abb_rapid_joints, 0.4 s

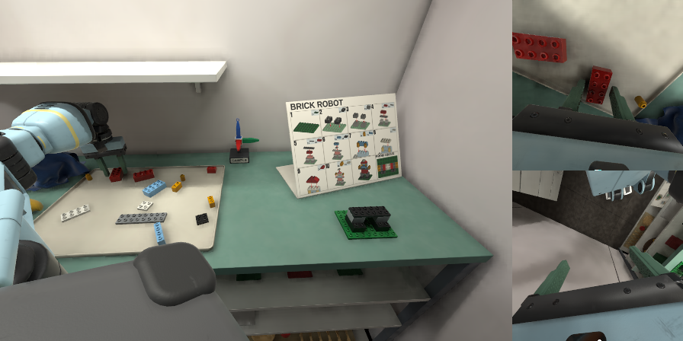R joints 33 119 48 122 -36 108 -126, 270 -310 326, 0 0 -100, 0 100 0, 110. L joints 119 103 -89 53 90 -90 19, 201 838 28, -2 0 -100, -94 35 2, 46. Torso joints 344. Base. Head 48 34. Camera 194 66 424, 55 62 -56, 75 -66 0
T_ROB_R: MoveAbsJ [33.2,119.3,47.9,122.5,-36.1,107.6,-125.7], vmax, fine, tool0;
T_ROB_R: g_MoveTo 110.0;
T_ROB_L: MoveAbsJ [118.7,102.8,-88.7,52.8,90.4,-90.1,19.2], vmax, fine, tool0;
T_ROB_L: g_MoveTo 45.9;
Set_torso [344.2];
Set_base [0.0,0.0,0.0];
Set_head [48.4,34.0];

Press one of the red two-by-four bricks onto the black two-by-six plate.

T_ROB_L: MoveAbsJ [118.7,102.9,-89.5,52.8,91.3,-89.4,19.2], vmax, fine, tool0;
T_ROB_L: g_MoveTo 0.5;
Set_base [0.1,-0.2,0.0];
